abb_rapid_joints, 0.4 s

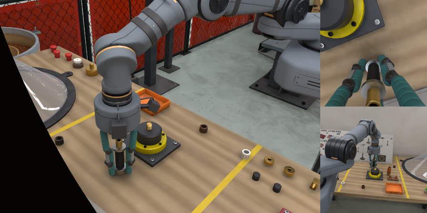R joints -33 -32 72 50 -19 68 -54, 405 538 21, 0 0 -100, -98 -18 0, 32. Torso joints 782. Base. Camera 55 963 558, 42 -73 -55, -85 -52 4
MoveAbsJ [-33.3,-31.5,72.4,50.0,-18.8,67.5,-54.0], vmax, fine, tool0;
g_MoveTo 32.3;
Set_torso [781.9];
Set_base [0.0,0.0,0.0];

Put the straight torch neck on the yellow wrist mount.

MoveAbsJ [-11.1,-58.1,59.1,71.5,-14.2,43.9,-62.8], vmax, fine, tool0;
g_MoveTo 0.0;
Set_torso [782.9];
Set_base [-0.2,0.1,0.0];
